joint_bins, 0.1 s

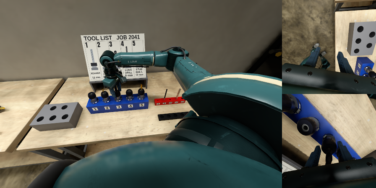R joints 81 42 -85 93 -97 90 -154, 497 -201 945, 0 0 -100, -43 90 0, 49. L joints 85 49 -70 93 -93 106 -97, 493 266 1052, 0 0 -100, 64 -77 0, 50. Torso joints 418. Base. Head -40 46. Camera 91 -52 1347, 53 -45 -72, -64 -76 0

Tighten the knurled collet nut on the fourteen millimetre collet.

128 128 128 128 128 128 124 114 128 128 128 128 128 128 128 116 128 128 128 128 128 128
